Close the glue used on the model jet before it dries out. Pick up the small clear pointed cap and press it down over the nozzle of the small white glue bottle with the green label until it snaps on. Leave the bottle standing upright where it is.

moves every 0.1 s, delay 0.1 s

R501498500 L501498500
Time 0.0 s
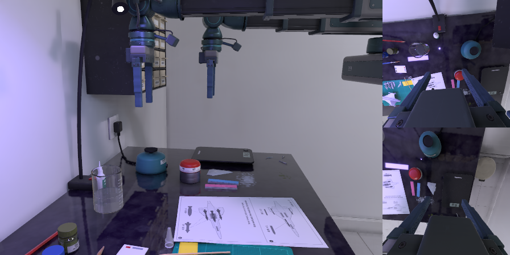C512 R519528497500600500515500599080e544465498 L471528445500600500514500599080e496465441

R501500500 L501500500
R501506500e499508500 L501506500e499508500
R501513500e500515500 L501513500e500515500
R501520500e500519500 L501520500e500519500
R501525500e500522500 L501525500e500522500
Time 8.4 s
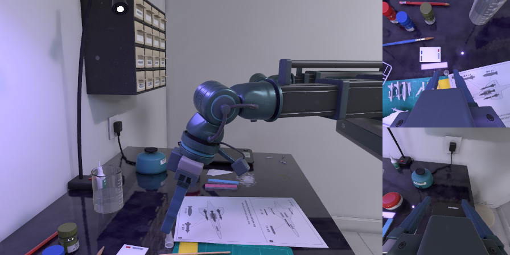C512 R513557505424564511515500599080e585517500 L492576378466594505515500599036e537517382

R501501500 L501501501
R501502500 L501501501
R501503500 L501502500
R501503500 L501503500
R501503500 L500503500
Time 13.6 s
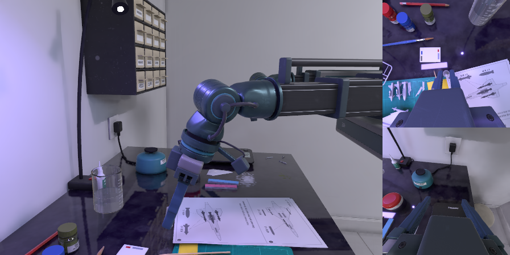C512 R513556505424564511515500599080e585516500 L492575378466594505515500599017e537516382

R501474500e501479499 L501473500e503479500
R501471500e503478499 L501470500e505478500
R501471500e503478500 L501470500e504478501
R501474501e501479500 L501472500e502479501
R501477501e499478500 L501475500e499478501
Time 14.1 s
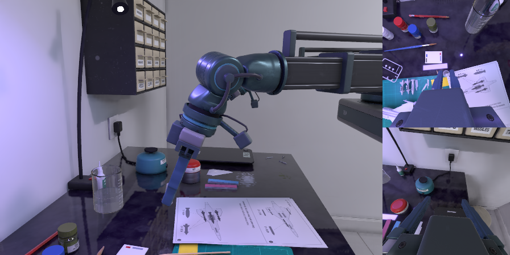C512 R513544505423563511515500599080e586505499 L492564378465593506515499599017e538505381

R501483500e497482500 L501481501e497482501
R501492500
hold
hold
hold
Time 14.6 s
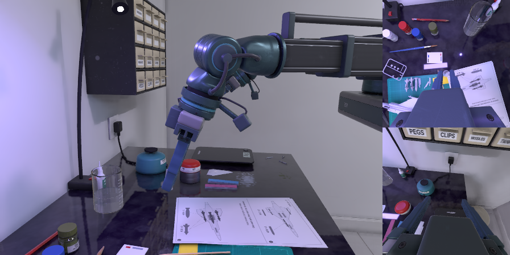C512 R513538505424564511515500599080e585497500 L492557378466594505515499599017e537497382

L499498501
L498498503
L496498507
L493498510
L490498512
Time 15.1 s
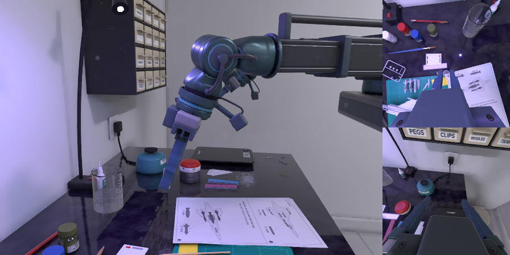C512 R513538505424564511515500599080e585497500 L491557379466594505515499599017e536497383

L488498515
L485498519
L483498522
L482498524
L481498525
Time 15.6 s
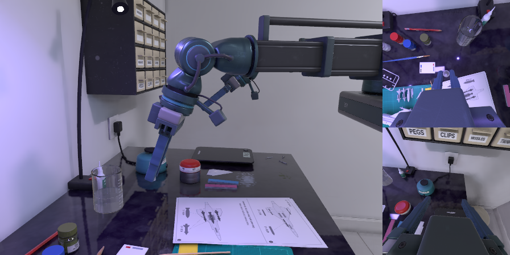C512 R513538505424564511515500599080e585497500 L482557390466594505515500599015e528497390

L479498528
L477498529
L476498530500500501494
L475498531
L474498531
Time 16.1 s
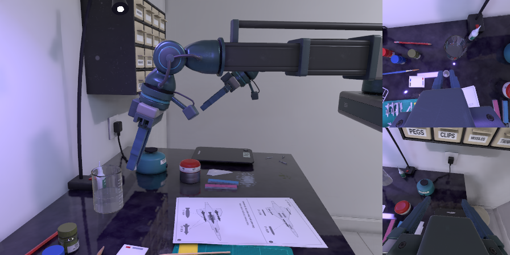C512 R513538505424564511515500599080e585497500 L469557406466594505515500599016e517497403

L474498530
L476499529
L477498529
L478498528
L479498527
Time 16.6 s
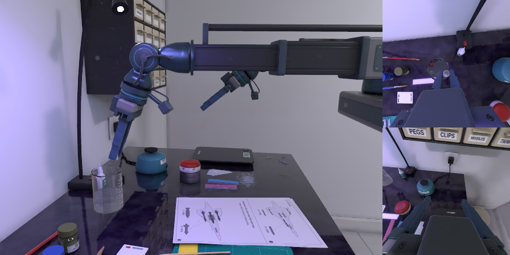C512 R513538505424564511515500599080e586497500 L456557421466594505515500599016e503497417

L480498525
L483498522
L485498520
L487498517
L489498514
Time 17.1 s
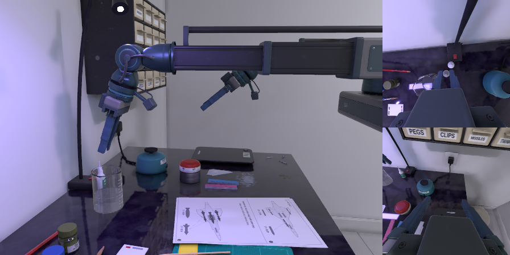C512 R513538505424564511515500599080e586497500 L445557435466594505514500599015e492497429

L492498511
L495498507
L497498504
hold
hold
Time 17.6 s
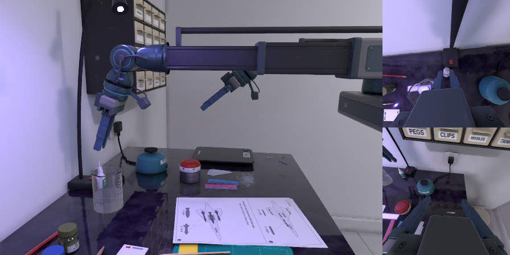C512 R513538505424564511515500599080e586497500 L441557439466594505515500599015e488497433

hold
hold
hold
L500499499
hold
hold
L501498500
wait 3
L500498501
L500498501501500500500
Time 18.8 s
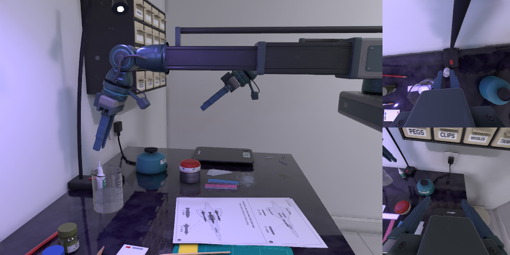C512 R513538505424564511515500599080e586497500 L441557439466594505515500599015e487497433

L500498501
L500498500501500500500
hold
hold
hold
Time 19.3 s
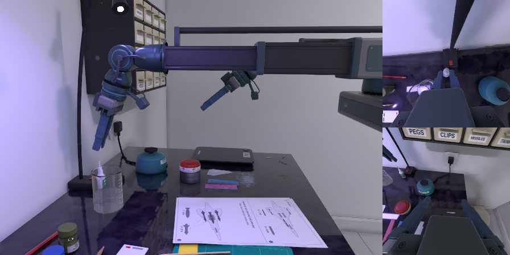C512 R513538505424564511515500599080e586497500 L440557439466594507515498599015e487497433

R501501500 L501501500
R501507500e499509500 L501507500e500509501
R501514500e499516500 L501514500e500516501
R501517500e499518500 L501516500e500518501
R501513500e499514500 L501512500e500514501
L501504500
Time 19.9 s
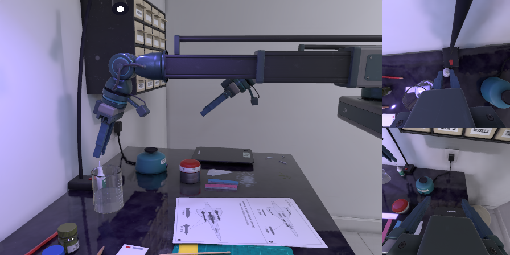C512 R513542505424564511515500599080e586503500 L440562439466594507515498599015e487503433

hold
hold
hold
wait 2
R501500500 L501499500
L501500500
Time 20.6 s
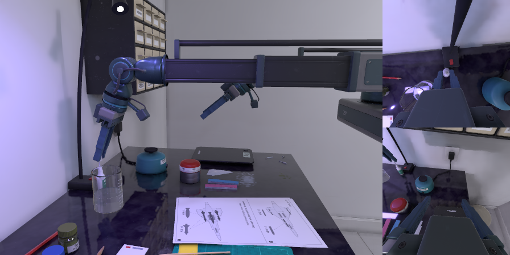C512 R513545505424564511515500599080e586505500 L440564439466594507515498599015e487505433

R501501500 L501501500
R501502500 L501501500
R501502500 L501502500
R500502500 L500502500
R500503500 L500502500
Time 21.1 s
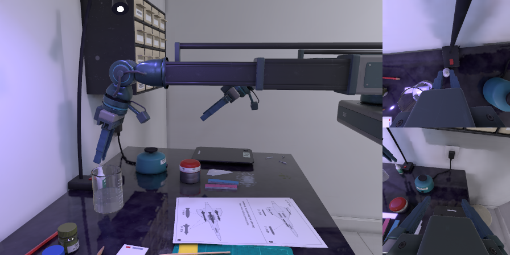C512 R513546505424564511515500599080e586506500 L441566439466594507515498599015e487506433

R501503500 L501503500
R501503500 L501503500
R501503500 L501502500
R501503500 L501502501
R501502500 L501502501
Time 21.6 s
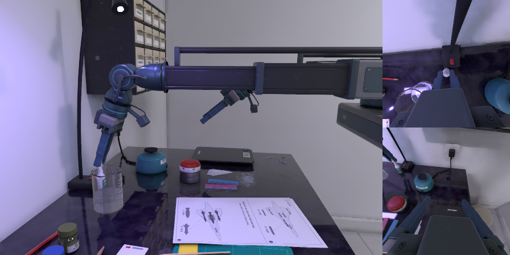C512 R513549505424564511515500599080e585509500 L440568439466594507515498599015e487509433

R501502500 L501501500
R501501500 L501501500
R501500500
R501500500 L501499500
hold
hold
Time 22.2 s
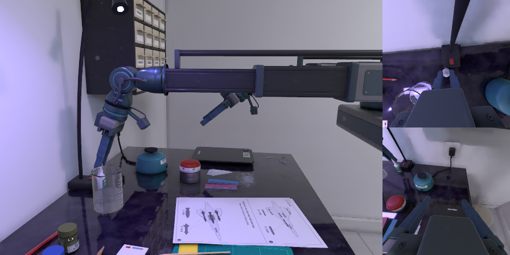C512 R513551505424564511515500599080e585510500 L440570439466594507515498599015e487510433

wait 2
R501500500 L501500500
R501501500 L501501499
R501502500 L500501499
R501502500 L500502500
R501502500 L501502501
R501503500 L501502500
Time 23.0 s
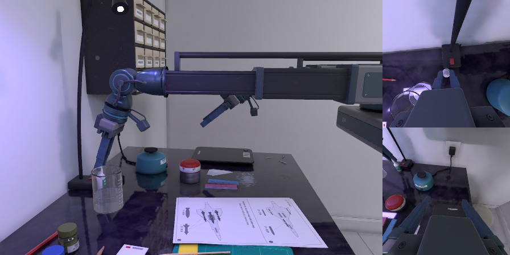C512 R513552505424564511515500599080e586512500 L440571439466594507515498599015e487512433

R501497500e499499500 L500497500e499499500
hold
L501496500
hold
hold
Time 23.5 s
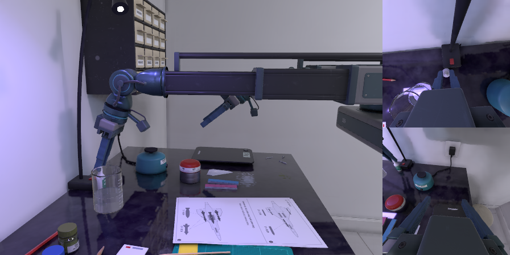C512 R513552505424564511515500599080e586512499 L440571439466594507515498599015e487512433

R501499500
R501500500 L501499500
R500501500 L501500500
R500501500 L501501500
R501502500 L501501500
L501501500
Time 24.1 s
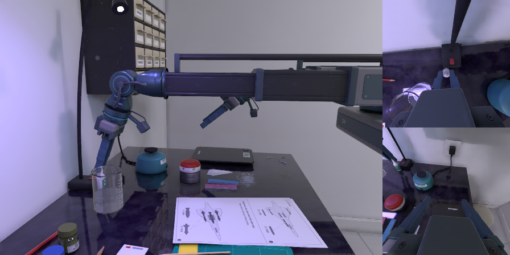C512 R513553505424564511515500599080e585513499 L440572439466594507515498599015e487513433

R501500500 L500500500
hold
R501499500
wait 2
L501499500
R501500500 L501500500
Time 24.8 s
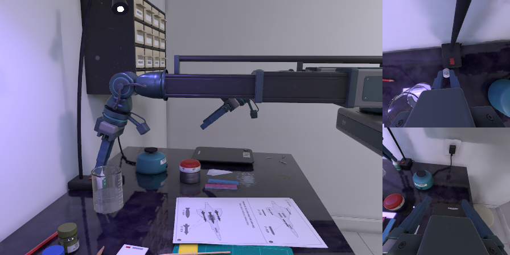C512 R513554505424564511515500599080e586514499 L440573439466594507515498599015e486514433

R501501500 L501501500
R500502500 L501502500
R500502500 L500502500
R500502500
hold
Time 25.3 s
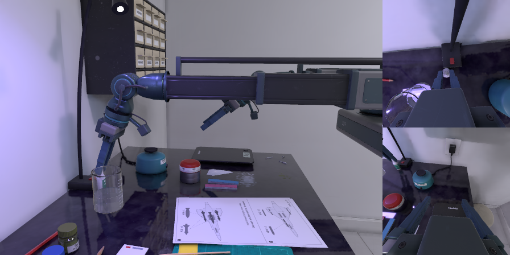C512 R513555505424564511515500599080e585515499 L441574439465593507515498599016e487515433

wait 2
R500499500
R500498500 L500499500
R499497500 L500498500
R499496500 L500497500
R501496500 L500496500
